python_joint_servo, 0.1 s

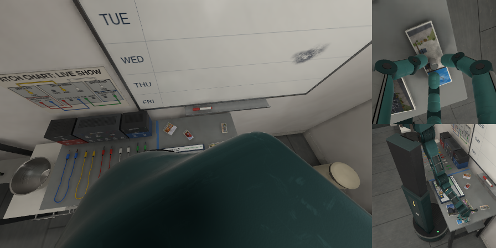R joints 109 27 54 33 -94 58, -13 -435 850, -8 -12 -99, -98 -16 10, 24, tips 0 -20 153, 18 10 152, -18 10 153. Torso joints 811. Base. Head -39 63. Camera 79 -40 1686, 36 -29 -89, -63 -78 0
arm.servo_j([1.902, 0.479, 0.944, 0.570, -1.643, 1.018])
arm.gripper.move(0.024)
arm.move_thumb(0.000, -0.020, 0.153)
arm.move_index(0.018, 0.010, 0.152)
arm.move_middle(-0.018, 0.010, 0.153)
torso.move(0.811)
base.move(0.000, 0.000, 0.000)
head.move(-0.681, 1.092)

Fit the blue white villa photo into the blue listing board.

arm.servo_j([1.903, 0.486, 0.917, 0.569, -1.625, 1.006])
arm.gripper.move(0.015)
arm.move_thumb(0.000, -0.015, 0.153)
arm.move_index(0.014, 0.008, 0.152)
arm.move_middle(-0.013, 0.007, 0.153)
